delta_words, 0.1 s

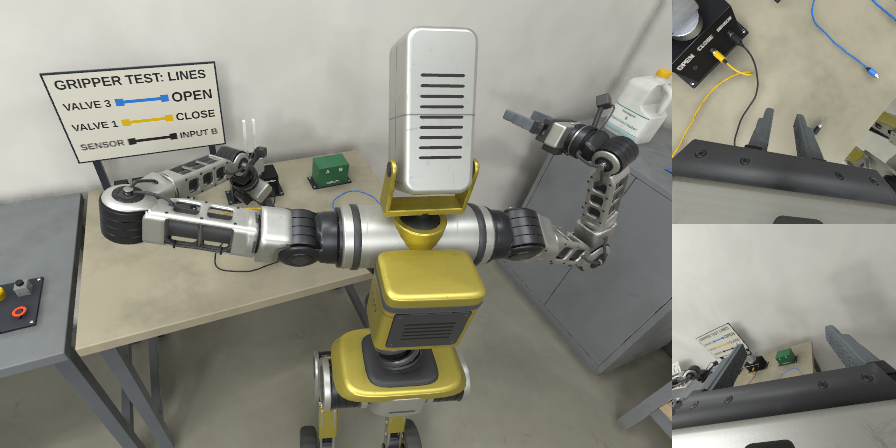R 462 409 837, -55 7 83, 82 23 53, 110. L -143 720 841, 28 89 35, 78 0 -63, 30. Base. Camera 860, 5 68 73, 100 -7 0

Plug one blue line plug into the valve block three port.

R right 0 L right 25 down 3 away 2 tipnear 1 cw 10 B500500500
